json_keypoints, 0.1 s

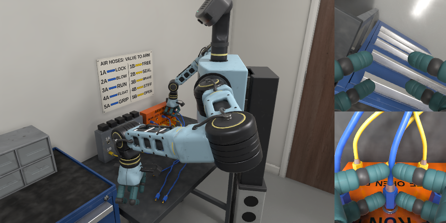R 315 -536 921, 6 -3 -100, 48 88 0, 1, tips 19 -8 109, 19 9 109, -19 13 108, -19 -13 108. L 293 371 1031, 0 -1 -100, -1 100 -1, 33, tips 19 25 110, 19 -25 110, -19 -25 110, -19 25 109. Base. Camera 84 919 1549, 17 -91 -37, -99 -17 -2
{"right": {"points": [307.2, -532.4, 1040.7, 309.6, -545.3, 920.9, 319.7, -526.7, 921.0], "thumb": [18.5, -7.9, 108.8], "index": [18.6, 9.4, 108.8], "middle": [-18.6, 13.0, 107.7], "ring": [-18.6, -13.0, 107.7]}, "left": {"points": [293.1, 371.8, 1150.5, 293.0, 397.9, 1030.4, 293.4, 344.5, 1030.6], "thumb": [18.6, 24.8, 109.7], "index": [18.6, -24.9, 109.8], "middle": [-18.6, -25.0, 109.6], "ring": [-18.6, 25.1, 109.4]}, "base": [0.0, 0.0, 0.000]}

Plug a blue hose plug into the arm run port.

{"right": {"points": [317.5, -537.9, 1042.0, 320.4, -550.5, 922.3, 329.9, -532.9, 922.4], "thumb": [18.5, -6.0, 107.2], "index": [18.6, 6.0, 106.9], "middle": [-18.6, 10.4, 107.0], "ring": [-18.6, -10.8, 106.7]}, "left": {"points": [293.2, 371.9, 1150.5, 292.9, 398.0, 1030.3, 293.3, 344.4, 1030.6], "thumb": [18.6, 25.0, 110.1], "index": [18.6, -24.5, 110.1], "middle": [-18.6, -25.4, 109.7], "ring": [-18.6, 24.9, 109.5]}, "base": [-0.1, 0.1, 0.000]}
